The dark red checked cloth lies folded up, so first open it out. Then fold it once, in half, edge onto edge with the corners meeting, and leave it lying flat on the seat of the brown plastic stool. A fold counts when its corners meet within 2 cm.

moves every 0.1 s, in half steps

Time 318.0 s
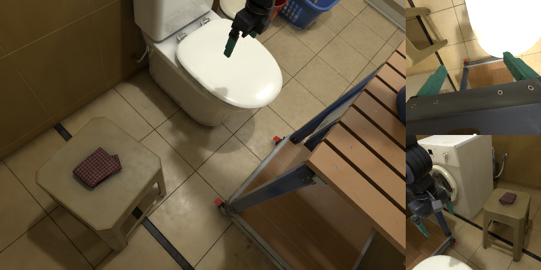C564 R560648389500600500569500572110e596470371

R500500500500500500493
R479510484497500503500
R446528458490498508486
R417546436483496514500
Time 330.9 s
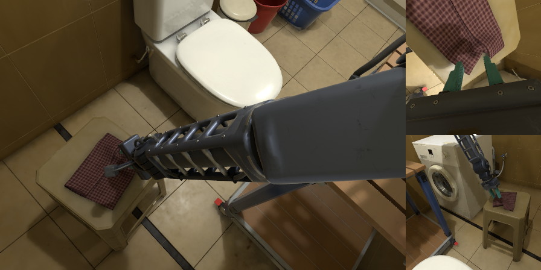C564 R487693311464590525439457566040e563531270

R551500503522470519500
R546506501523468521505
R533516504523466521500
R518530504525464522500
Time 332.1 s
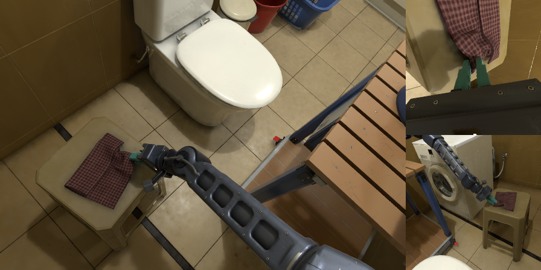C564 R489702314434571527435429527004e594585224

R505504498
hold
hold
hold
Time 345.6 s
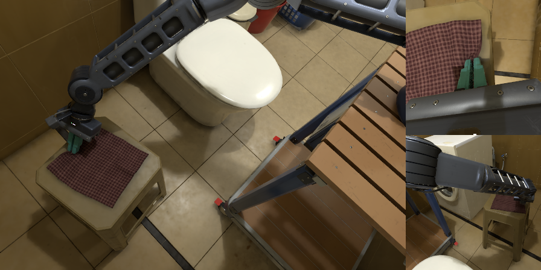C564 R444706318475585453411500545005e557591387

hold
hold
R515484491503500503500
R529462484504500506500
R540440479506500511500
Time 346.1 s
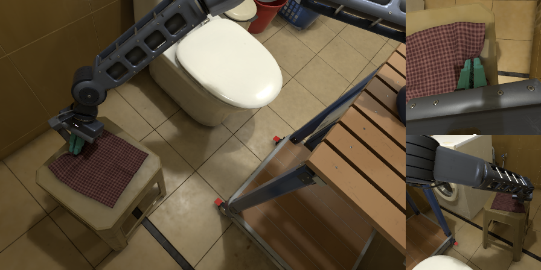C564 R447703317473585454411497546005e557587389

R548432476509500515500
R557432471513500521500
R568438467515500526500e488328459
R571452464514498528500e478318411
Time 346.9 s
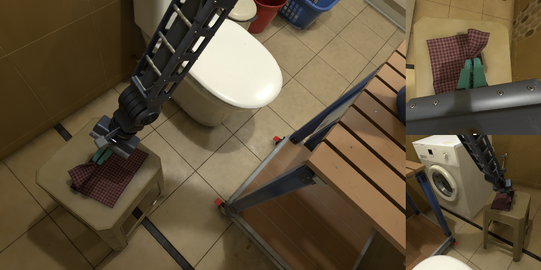C564 R467689306451580465416467542004e551536362

R558500473516502529500e490436312
R561516472515502526500e492472332
R561532471514502522500
R553550475511500516500
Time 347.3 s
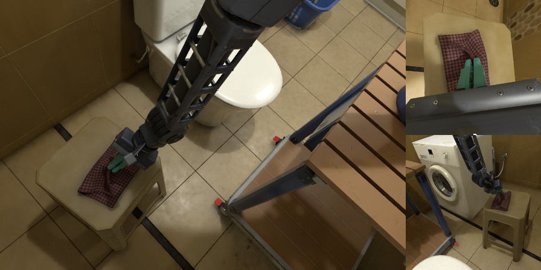C564 R477691301440574471422452540004e549528334

R542562479506500511500
R528570486504500506500
R516562489
R506542496
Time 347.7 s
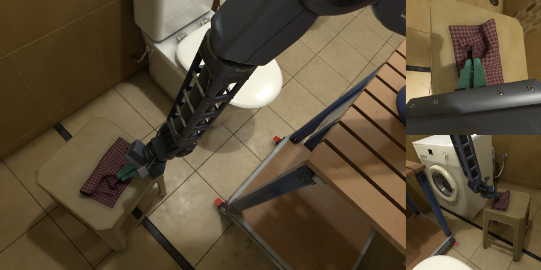C564 R482702299437573472424448539004e547536324

hold
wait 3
R500498500500500500514
R500498500500500500513
R500496500
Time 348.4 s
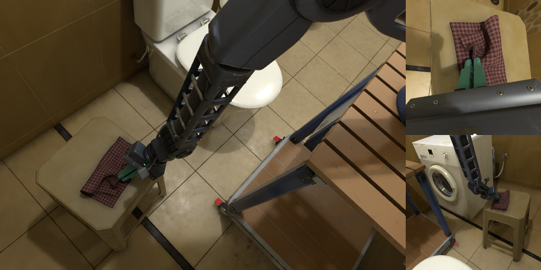C564 R482703299437573473423448539004e546539323

hold
R503498497
R520498489
R540496479
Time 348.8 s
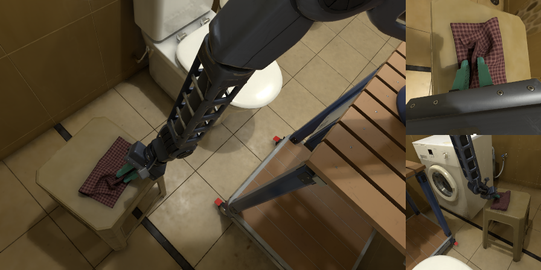C564 R482703299437573473423448539017e547538323

R556484473
R557470471
R539452480501502492500
R518440488505504480500
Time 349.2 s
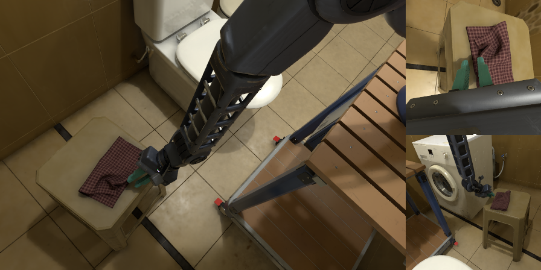C564 R491699294438573473423449539017e548533318

R496444500508508468500
R481452507511510461500
R473462512513512457500
R472464514513512456500
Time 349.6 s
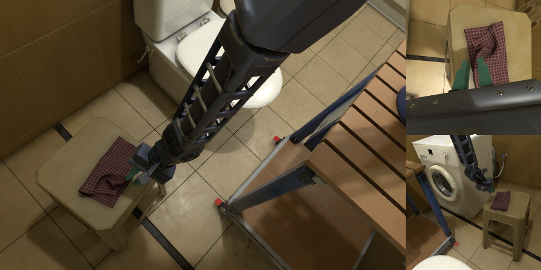C564 R490691295452585480417463541017e552521319

R472464514514512454500
R475464513513512456500
R481474509508508468500
R491486505504504482500
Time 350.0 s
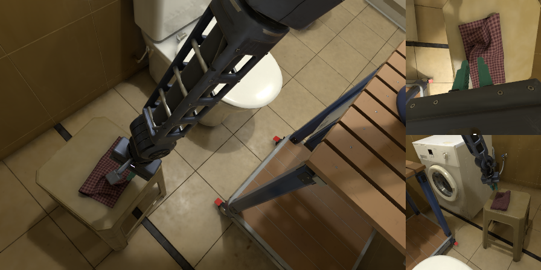C564 R485685297473596488412481544017e554517322

hold
hold
hold
R493506492499514497505
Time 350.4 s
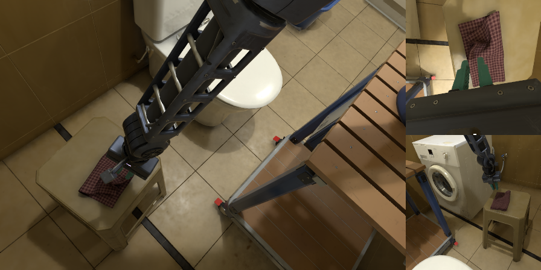C564 R485685297476596489412483544017e554517323

R487512485499530493503
R483516479498540490500
R482516481498544490505
R482516481496544489500
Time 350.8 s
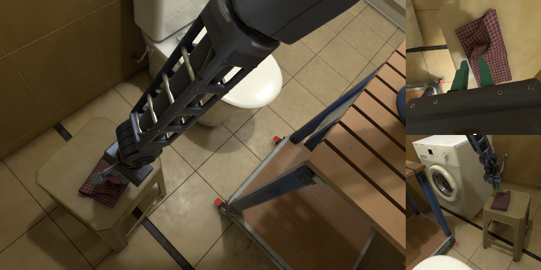C564 R483687295478597492421487560020e553520317

R480516480497546488504
R480518480497544488500
R481518478499544488500
R483516479498544490500
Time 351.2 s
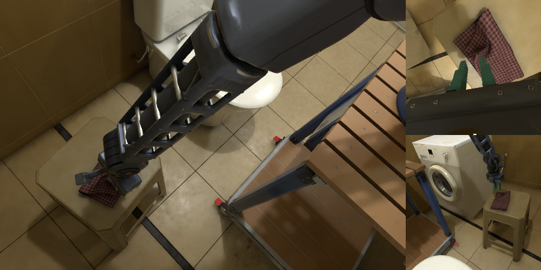C564 R479690291484599495439494579024e552525309

R482516477496546489503
R483516479496546489500
R483516479497544488500
R483516479499544488500
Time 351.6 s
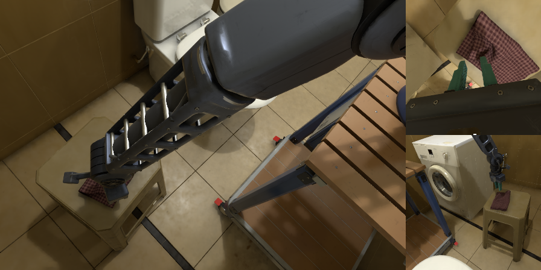C564 R477692288489599497461498592027e552530302

R483520479497544488503
R484522482496544489500
R487528485496544489500
R493540492498544490500
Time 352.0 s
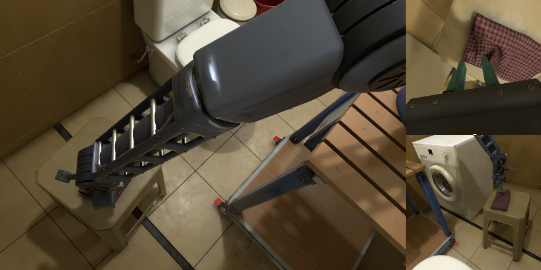C564 R474696285495600497486502599030e551537297

R495550502498542490500
R501554512497532492500
R503544519498520495500
R502530516
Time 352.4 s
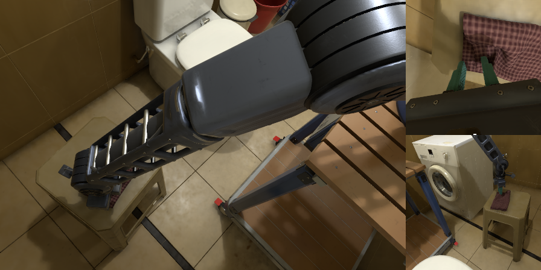C564 R474704286499600496506504600030e549546297

R500516509500502500490
R501508507500500500500
R500502509500500500480
R501502513
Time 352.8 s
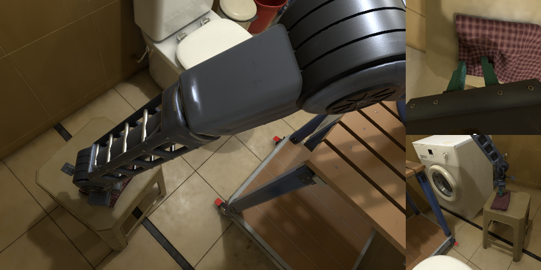C564 R474706287500600496507504600028e548547298

R501500513500500500473
R501500513
R501500512
R500502509
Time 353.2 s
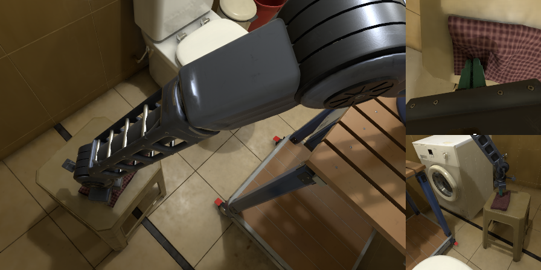C564 R474706290500600496507504600003e548547299

hold
hold
hold
R501486494507510499500
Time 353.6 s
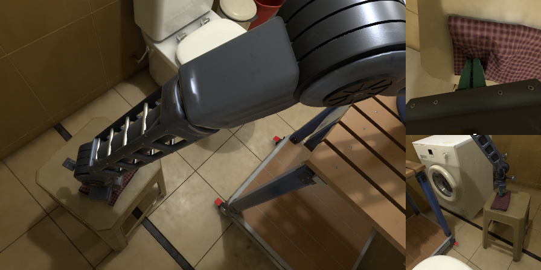C564 R474706290500600496508504600003e548547299

R501474487514520498500
R501472478520528496500e528502403
R502484477523532493500
R503494475525534494500
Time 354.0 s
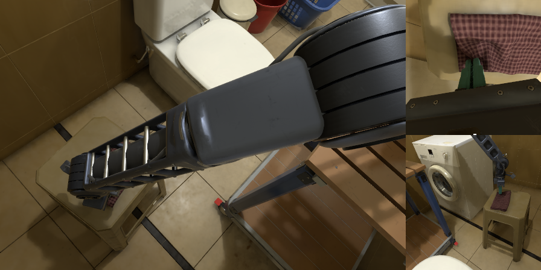C564 R474703287503600507523493597003e551547287

R501500474525534494500
R502508477522530495500
R502516481517524497500
R501514487512516499500
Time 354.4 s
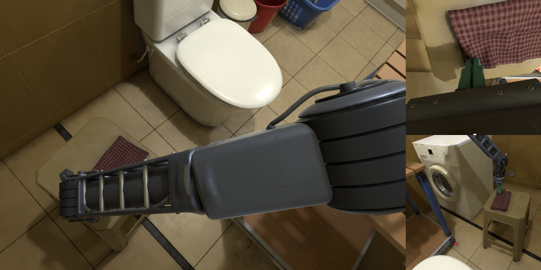C564 R474704283508598517538481590003e555555274

hold
hold
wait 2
R498500495
R495500491500500500520
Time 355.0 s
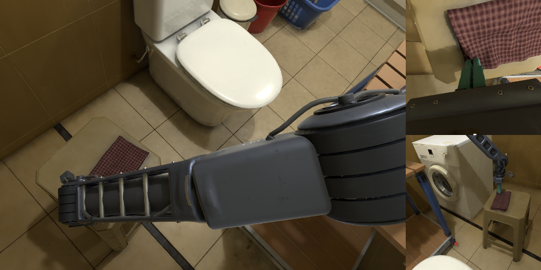C564 R474705283508598519540479589003e556557272

R496500489
hold
hold
R498494499
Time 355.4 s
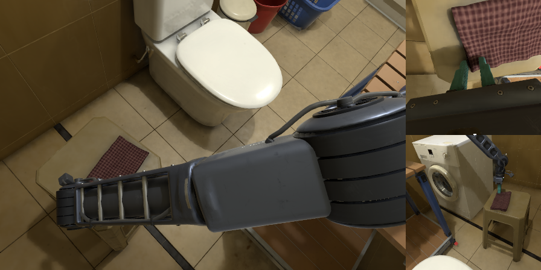C564 R474705281508598519540479589023e556558272

R498462495498498499500
R495426491497496503509
R498406495488488508500
R503408503480480515509
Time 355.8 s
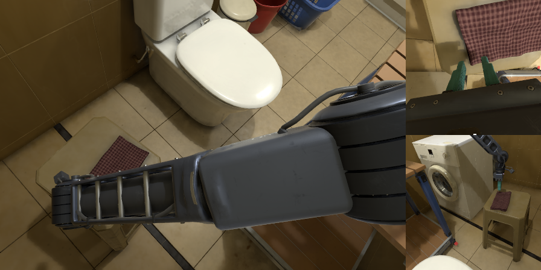C564 R473696280506598517538482591032e557549272

R508414512472474518500
R510416513471472520509
R511414514469472519500
R511418514471472520500
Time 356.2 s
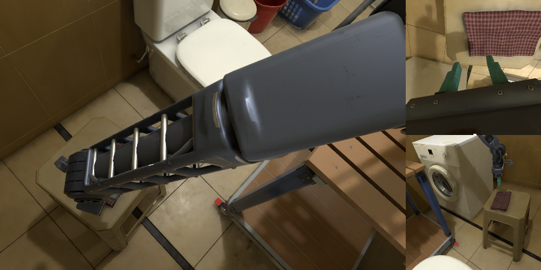C564 R475682282494600501525500597050e557527286

R508440510478480514500
hold
hold
hold
